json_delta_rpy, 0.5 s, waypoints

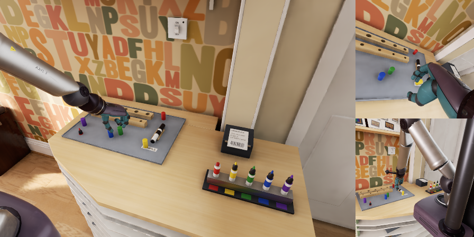R 552 38 123, 2 2 -100, 90 -43 1, 35, tips 15 22 124, 24 71 125, 6 72 125, -10 40 66, -22 39 60. Base. Camera 18 -400 643, 76 26 -59, 32 -95 0

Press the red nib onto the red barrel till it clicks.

{"arm": {"position": {"x": 17.3, "y": 215.2, "z": -35.9}, "rotation": {"roll": -1.2, "pitch": 1.4, "yaw": 19.2}, "thumb": {"thumb_x": 0.1, "thumb_y": -0.1, "thumb_z": 0.0}, "index": {"index_x": 0.0, "index_y": 0.7, "index_z": 0.0}, "ring": {"ring_x": -0.8, "ring_y": 0.0, "ring_z": 0.1}, "little": {"little_x": 0.1, "little_y": 0.1, "little_z": 0.0}}, "base": {"forward": 0.0, "left": -0.2, "turn_left": 0.0}}
